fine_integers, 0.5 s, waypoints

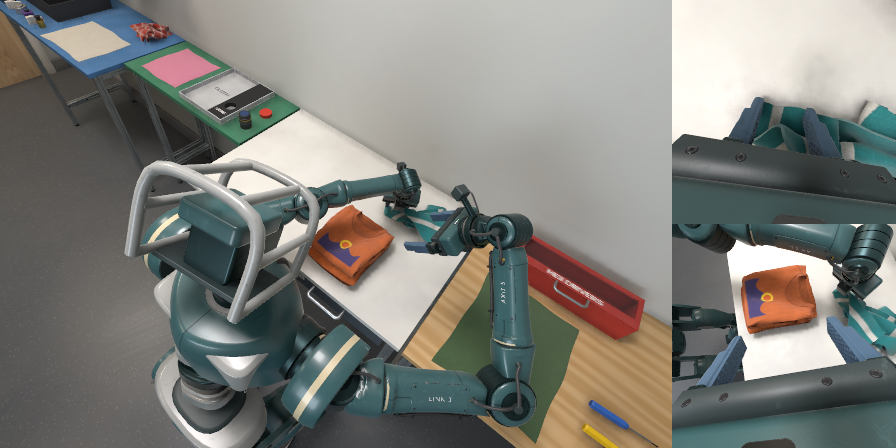R 426 -181 1071, 9 67 -74, 100 -4 8, 100. L 664 -17 824, 34 16 -93, 47 -88 2, 50. Base. Camera -98 -273 1690, 51 33 -80, 64 -77 9
42605,-18101,107074,-18263,-18177,-7918,10020,66411,-1747,82447,-29244,-7415,-5738,4996,0,0,0

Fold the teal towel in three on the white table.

42610,-18105,107069,-18265,-18176,-7917,10020,66334,-1784,81732,-29236,-7414,-5725,4995,7,11,0
